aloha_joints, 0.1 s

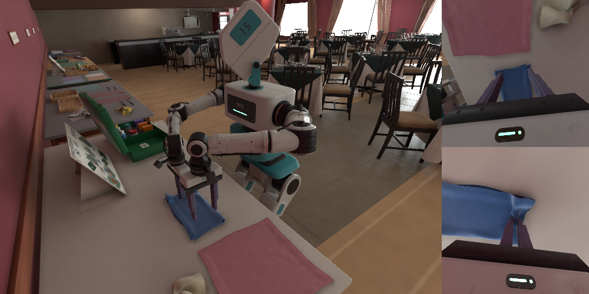R joints 82 3 -88 68 83 -88 66, 504 28 818, 0 1 -100, -1 -100 -1, 11. L joints 105 44 -104 83 -79 88 -53, 528 272 919, 0 0 -100, 100 -2 0, 70. Torso joints 303. Base. Camera 820 818 1500, -49 -73 -48, -82 58 -3
[1.835, 0.762, -1.815, 1.452, -1.374, 1.541, -0.926, 0.55, 1.439, 0.051, -1.537, 1.182, 1.441, -1.537, 1.144, 0.08, 0.303, 0.000, 0.000, 0.000]

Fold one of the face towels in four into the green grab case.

[1.834, 0.760, -1.815, 1.449, -1.374, 1.541, -0.927, 0.55, 1.442, 0.052, -1.535, 1.181, 1.444, -1.545, 1.143, 0.04, 0.302, 0.000, 0.000, 0.000]
